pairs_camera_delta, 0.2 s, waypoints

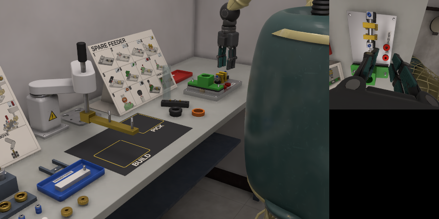R 281 -208 1712, 0 92 38, 70 28 -66, 38. Base. Camera 1449, 0 -92 -38

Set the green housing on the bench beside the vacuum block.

position x=-33 y=-16 z=-23 rotation rx=+0.1 ry=+22.4 rz=+8.8 grip=+34 | base forward=+0 left=+0 turn_left=+0.0
